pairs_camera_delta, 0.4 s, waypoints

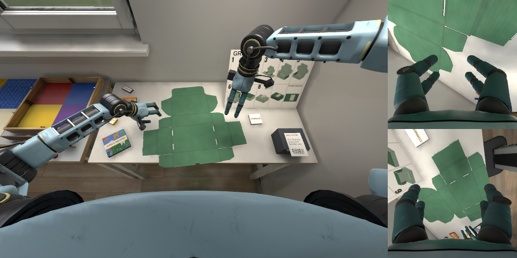R 164 -112 567, -1 52 86, -35 80 -49, 112, tips 19 -66 131, 19 66 131, -19 66 131, -19 -66 131. L -205 -70 712, 34 6 94, -85 45 28, 52, tips 19 34 131, 19 -34 131, -19 -34 131, -19 35 131. Base. Head 0 62. Camera 1473, 0 -47 -88

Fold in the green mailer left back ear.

R: position x=+59 y=+65 z=+105 rotation rx=-0.7 ry=-12.3 rz=-21.5 thumb thumb_x=+0 thumb_y=+0 thumb_z=+0 index index_x=+0 index_y=+0 index_z=+0 middle middle_x=+0 middle_y=+0 middle_z=+0 ring ring_x=+0 ring_y=+0 ring_z=+0 | L: position x=-1 y=+7 z=+17 rotation rx=+0.1 ry=+0.0 rz=+0.0 grip=-1 thumb thumb_x=+0 thumb_y=+0 thumb_z=+0 index index_x=+0 index_y=+0 index_z=+0 middle middle_x=+0 middle_y=+0 middle_z=+0 ring ring_x=+0 ring_y=+0 ring_z=+0
